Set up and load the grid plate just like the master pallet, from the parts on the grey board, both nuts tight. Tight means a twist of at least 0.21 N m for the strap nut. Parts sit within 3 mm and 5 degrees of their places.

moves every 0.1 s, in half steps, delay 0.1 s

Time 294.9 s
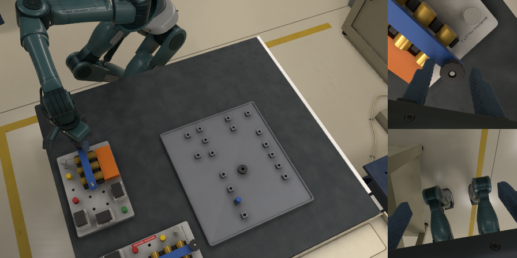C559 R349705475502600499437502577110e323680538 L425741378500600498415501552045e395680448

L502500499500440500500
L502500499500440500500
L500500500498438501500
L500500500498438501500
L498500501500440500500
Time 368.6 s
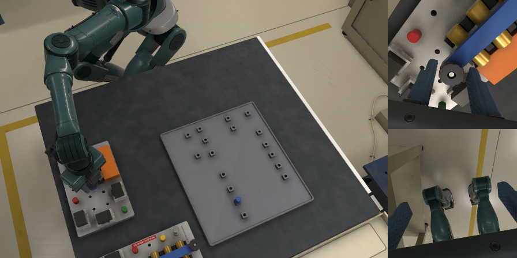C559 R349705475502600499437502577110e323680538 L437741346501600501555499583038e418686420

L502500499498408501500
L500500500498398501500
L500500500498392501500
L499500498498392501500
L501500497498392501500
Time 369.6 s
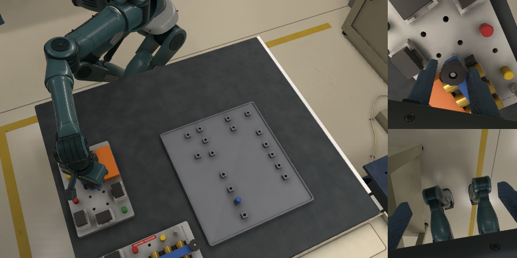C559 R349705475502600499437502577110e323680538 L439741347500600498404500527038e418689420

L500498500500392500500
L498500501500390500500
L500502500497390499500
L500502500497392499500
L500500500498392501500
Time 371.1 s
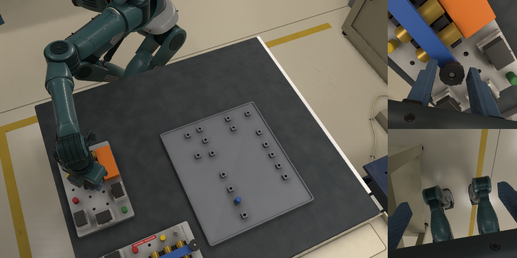C559 R349705475502600499437502577110e323680538 L437741348502600501593498464038e417693420

L501500502500458500500
L501500502500480500500
L500500500500494500500
hold
hold
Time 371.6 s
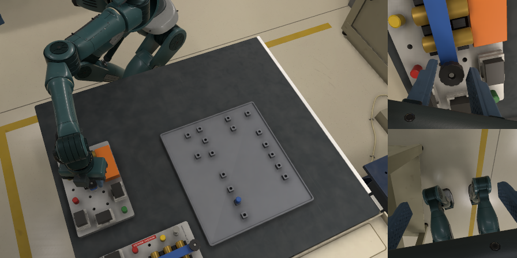C559 R349705475502600499437502577110e323680538 L437741347502600501600498499038e417693420

L500500500500500500497
hold
L500500500500500500497
hold
L500500500500500500497
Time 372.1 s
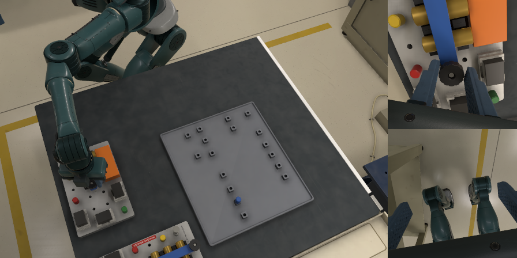C559 R349705475502600499437502577110e323680538 L437741347502600501600498499033e417693420

hold
L502500499500500500497
hold
L502500499500500500497
hold
L502500499500500500497
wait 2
L502500499500516500500
L502500499500534500500
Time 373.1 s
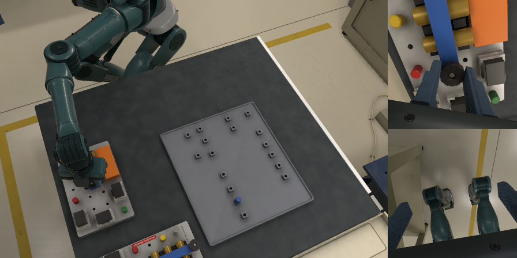C559 R349705475502600499437502577110e323680538 L437741347502600502600498497029e418693419

L502500499500556500500
L502502499500576500500
L502500499500594500500
L502500499502604499500
L501500497502608499500
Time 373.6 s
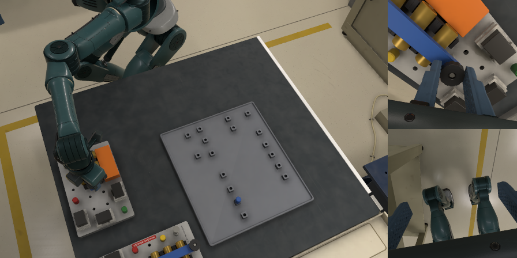C559 R349705475502600499437502577110e323680538 L437741348502600500576498435029e417692420

L499500498500608500500
L499500498500608500500
L500500500502610499500
L498500501502610499500
L498500501502608499500
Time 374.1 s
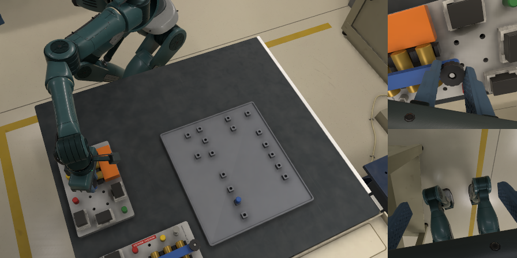C559 R349705475502600499437502577110e323680538 L438741348503600499485499401029e418692419

L498500501502608499500
L498500501502608499500
L498500501503610501500
L499500503503610501500
L499500503502610499500
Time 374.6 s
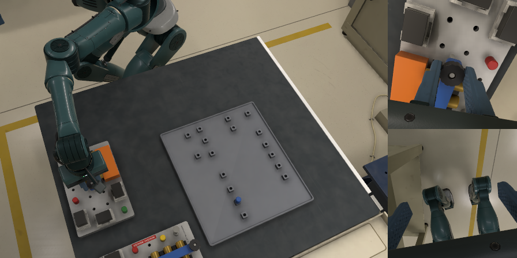C559 R349705475502600499437502577110e323680538 L439741347501600498408500462029e418690420

L499500503502608499500
L499500503502608499500
L500500504502610499500
L502500503503608498500
L502500503503608498500
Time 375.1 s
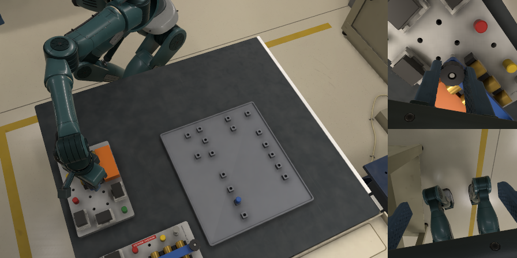C559 R349705475502600499437502577110e323680538 L439741346499600498420501559029e418689420

L502502503502608499500
L502502503502608499500
L504502502502610499500
L503502501502608499500
L503500501502598499500
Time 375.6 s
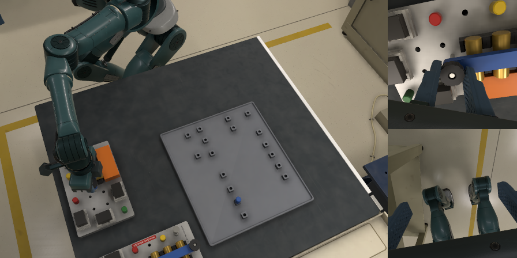C559 R349705475502600499437502577110e323680538 L438741346499600500509500600029e418687420

L503500501502584499500
L503500501501564497500
L503500501502542499500
L503500501502520499500
hold
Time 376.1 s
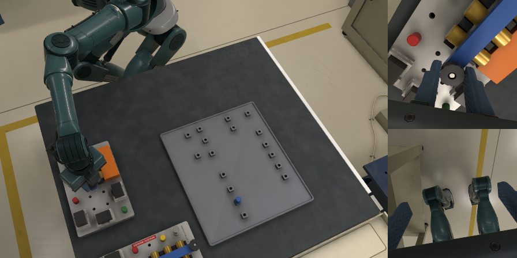C559 R349705475502600499437502577110e323680538 L437741346500600501565500576029e418686420

hold
L503500501500500500509
hold
hold
L499500498
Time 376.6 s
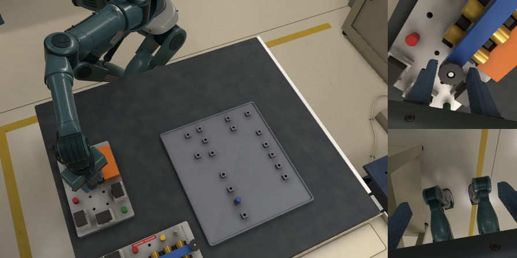C559 R349705475502600499437502577110e323680538 L438742346500600501566500575038e418686420

L499500498501496497500
L500500500500484500500
L500500500500468500500
L500500500500444500500
L500502500500424500500
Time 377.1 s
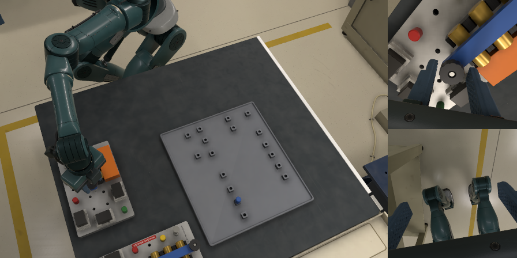C559 R349705475502600499437502577110e323680538 L438741346500600501551499586038e418686420

L498502501498408501500
L498500501498398501500
L500498500498392501500
L502500499498392501500
L500502500500392500500
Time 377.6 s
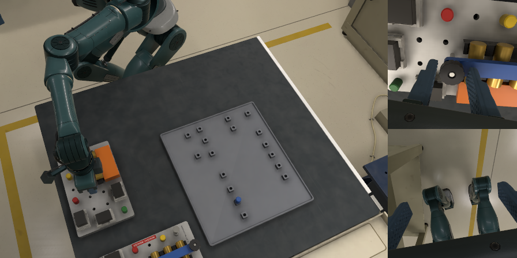C559 R349705475502600499437502577110e323680538 L439741346499600499463500593038e418688420

L500500500500390500500
L500500500497390499500
L502500499497392499500
L500500500498392501500
L500498500498392501500
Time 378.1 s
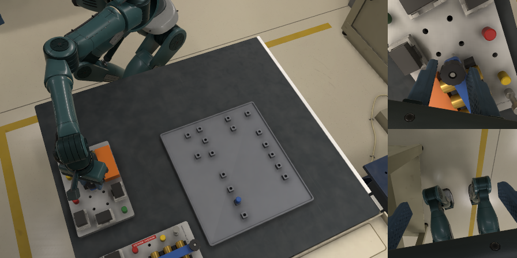C559 R349705475502600499437502577110e323680538 L439742347501600498401501516038e417690420

L500500500500392500500
L500500500500392500500
L500500500498390501500
L498500501498390501500
L500500500498392501500
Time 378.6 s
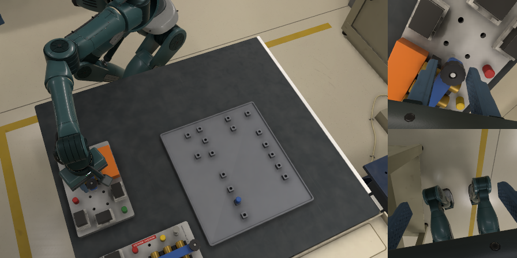C559 R349705475502600499437502577110e323680538 L439741348502600498435500424038e418691420

L500500500498392501500
L500500500500390500500
L500500500500392500500
L500500500498392501500
L500500500498392501500
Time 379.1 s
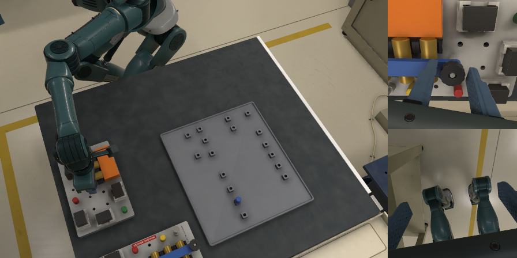C559 R349705475502600499437502577110e323680538 L438742348503600500531499405038e418692420

L500500500498392501500
L500500500500392500500
L500500500500402500500
L502502499498414501500
L500502500498436501500
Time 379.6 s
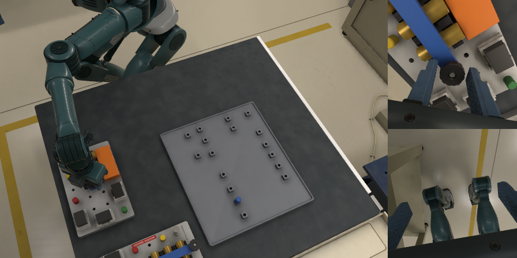C559 R349705475502600499437502577110e323680538 L437742347502600501596498471038e417693420

L500500500500458500500
L500498500500478500500
L500500500
hold
hold
L500500500500500500497
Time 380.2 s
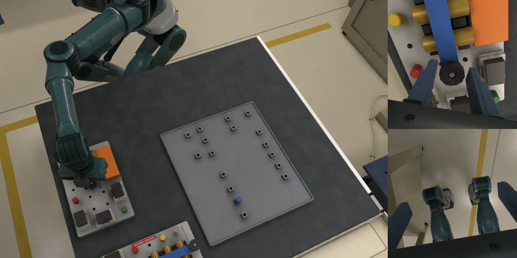C559 R349705475502600499437502577110e323680538 L437742347502600501600498499038e417693420

hold
L500500500500500500497
hold
L500500500500500500497
hold
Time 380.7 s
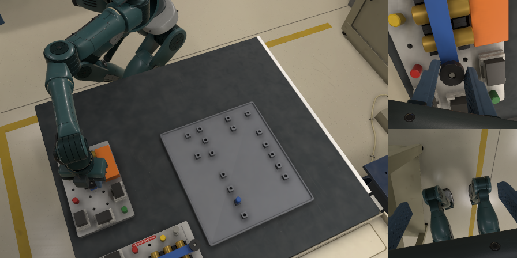C559 R349705475502600499437502577110e323680538 L437742347502600501600498499032e417693420

L500500500500500500497
hold
L500500500500500500497
hold
L500500500500500500497
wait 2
L502500499500516500500
L502500499500534500500
L502500499502556499500
L500500500502576499500
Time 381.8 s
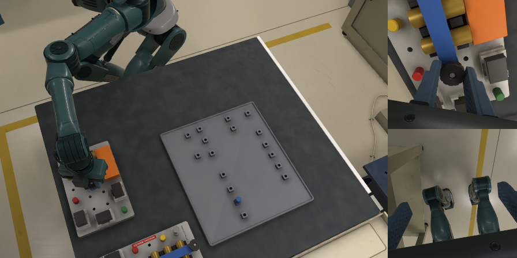C559 R349705475502600499437502577110e323680538 L437742347502600501599498486029e417693420

L500500500502592499500
L500500500500604500500
L500500500500608500500
L500500500502610499500
L500500500502610499500
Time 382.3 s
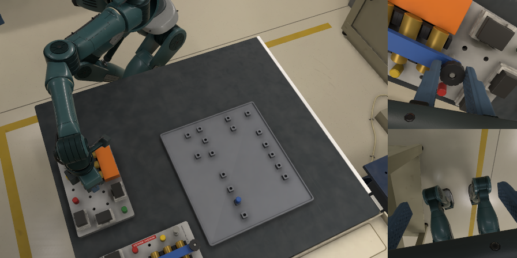C559 R349705475502600499437502577110e323680538 L437742348502600500554498416029e417692420

L500500500502608499500
L500500500502608499500
L500500500502610499500
L500500500502608499500
L500500500502608499500
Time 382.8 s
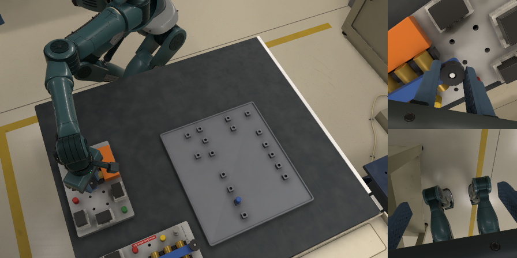C559 R349705475502600499437502577110e323680538 L439742348502600498455500411029e418691420

L500500500502610499500
L500500500502610499500
L501500502502608499500
L501500502502608499500
L501500502502608499500
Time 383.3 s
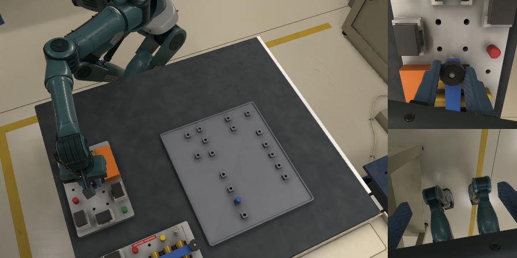C559 R349705475502600499437502577110e323680538 L439742347501600497400500492029e417690420

L501500502502608499500
L501500502502608499500
L501500502502610499500
L501500502502610499500
L501500502502608499500
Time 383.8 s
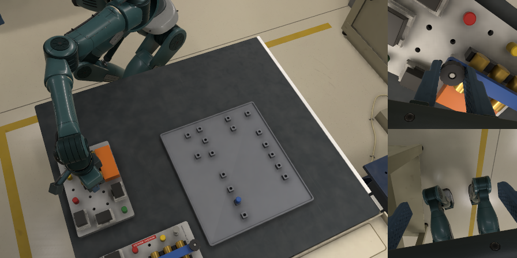C559 R349705475502600499437502577110e323680538 L439742346499600499441501581029e418689420

L501500502502608499500
L501500502502608499500
L501500502502598499500
L501500502502586499500
L501500502502564499500
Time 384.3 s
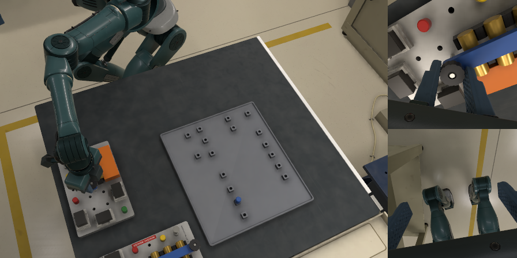C559 R349705475502600499437502577110e323680538 L438742346499600500535500594029e418687420

L501500502502542499500
L501500502502522499500
hold
hold
L501500502502498499509
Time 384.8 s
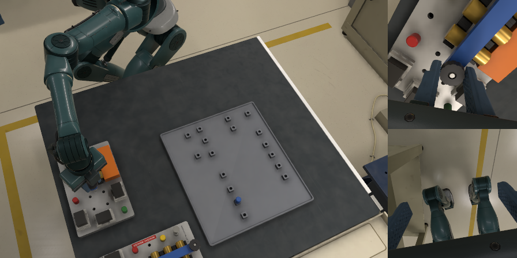C559 R349705475502600499437502577110e323680538 L437742346500600501566500575029e418686420

hold
hold
L500500500500500500500
L500500500500498500500
L499500498500484500500
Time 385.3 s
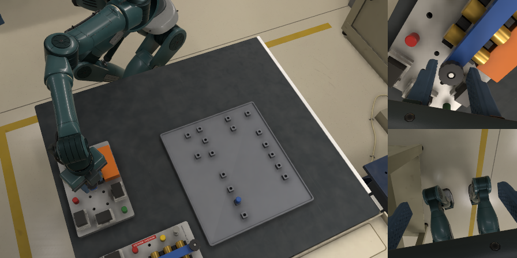C559 R349705475502600499437502577110e323680538 L437742346500600501565499576038e418686420

L499500498500466500500
L500500500498444501500
L500500500498426501500
L500500500500410500500
L500500500500398500500
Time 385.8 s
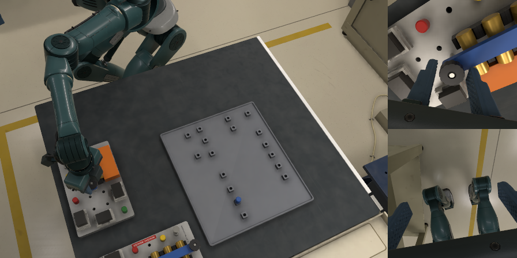C559 R349705475502600499437502577110e323680538 L438742346500600501523500597038e418687420

L500498500498392501500
L500498500498390501500
L500500500498390501500
L500502500499392498500
L500502500500392500500
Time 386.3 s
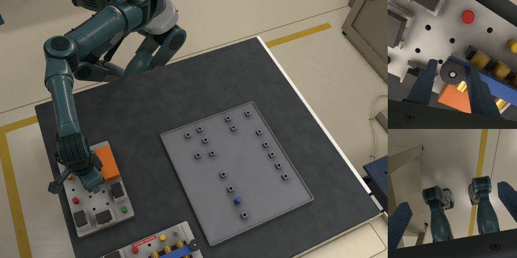C559 R349705475502600499437502577110e323680538 L439742346499600499429500570038e418689420

L500500500498392501500
L502500499498392501500
L500500500498392501500
L500500500500390500500
L500498500500390500500
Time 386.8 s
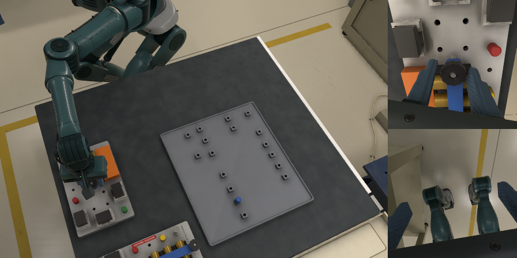C559 R349705475502600499437502577110e323680538 L439742347501600498403500476038e418690420

L500500500497392499500
L500500500497392499500
L500500500500392500500
L500500500499392503500
L500500500498392501500
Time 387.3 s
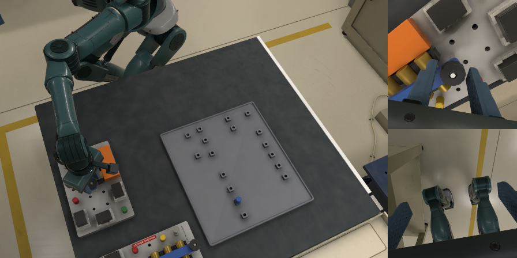C559 R349705475502600499437502577110e323680538 L439742348503600499470500405038e418691420

L500498500500390500500
L500500500500390500500
L500502500498392501500
L500500500498392501500
L500500500498392501500
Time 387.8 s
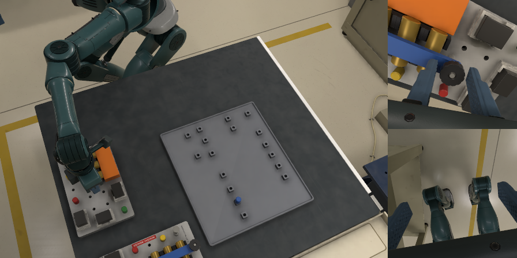C559 R349705475502600499437502577110e323680538 L437742348503600500566498425038e417692420

L500500500500402500500
L498500501500416500500
L500500500500436500500
L500500500500458500500
L500498500500480500500
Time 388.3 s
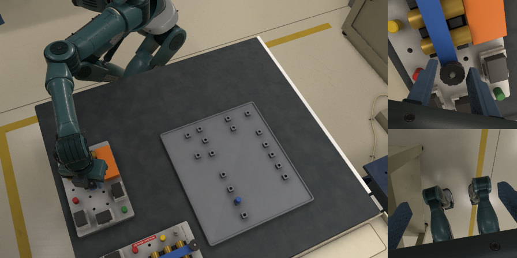C559 R349705475502600499437502577110e323680538 L437742347502600501600498493038e417693420

L500500500500494500500
L500500500
hold
L500500500500500500497
hold
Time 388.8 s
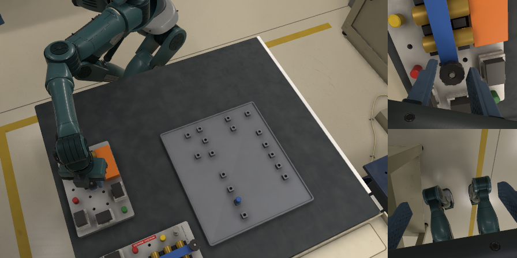C559 R349705475502600499437502577110e323680538 L437742347502600501600498499038e418693419

L500500500500500500497
hold
L500500500500500500497
hold
L500500500500500500497
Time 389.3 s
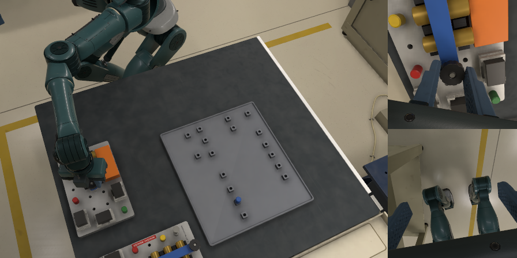C559 R349705475502600499437502577110e323680538 L437742347502600501600498499029e418693419

hold
L500500500500500500497
hold
L500500500500500500497
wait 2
L500500500500516500500
L500500500500534500500
L500500500500556500500
L500500500500574500500
L500500500500586500500
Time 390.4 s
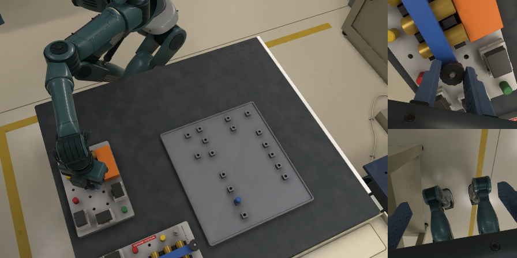C559 R349705475502600499437502577110e323680538 L437742348502600501594498467029e417693420

L500500500502590499500
L500500500502592499500
L500500500502594499500
L500500500500594500500
L500500500500592500500
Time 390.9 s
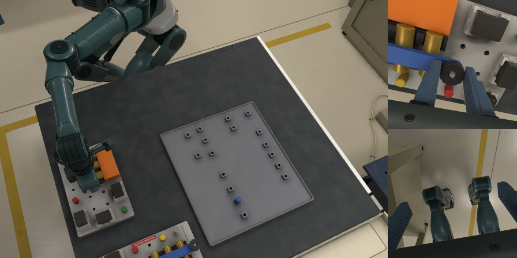C559 R349705475502600499437502577110e323680538 L438742348503600499537498407029e417692420

L500500500502584499500
L500500500502576499500
L501500502502562499500
L501500502502552499500
L500500500502546499500
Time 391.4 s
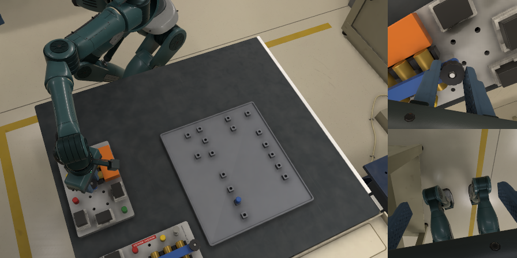C559 R349705475502600499437502577110e323680538 L439742348503600498468499405029e417691420

L500500500503546501500
L500500500501546502500
L500500500500546500500
L501500502500546500500
L501500502502546499500
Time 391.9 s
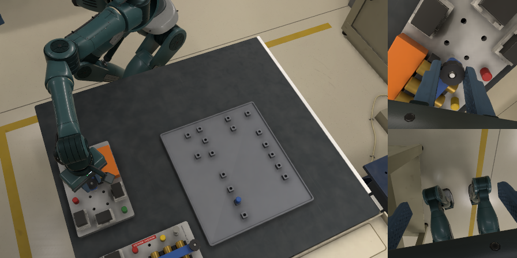C559 R349705475502600499437502577110e323680538 L439742348502600498431499428029e418691420

L501500502502544499500
L501500502502544499500
L501500502500546500500
L501500502500546500500
L501500502502546499500
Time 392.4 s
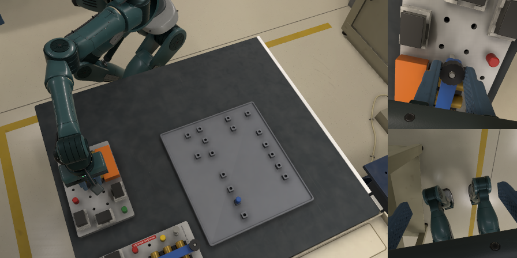C559 R349705475502600499437502577110e323680538 L439742347501600497407500464029e418690420

L501500502502546499500
L501500502502546499500
L501500502502546499500
L501500502502544499500
L501500502500544500500
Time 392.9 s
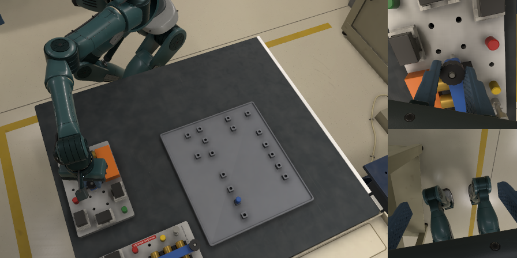C559 R349705475502600499437502577110e323680538 L439742347500600498400500506029e418690420

L501500502500546500500
L501500502502546499500
L501500502502546499500
L501500502502546499500
L503500501500546500500
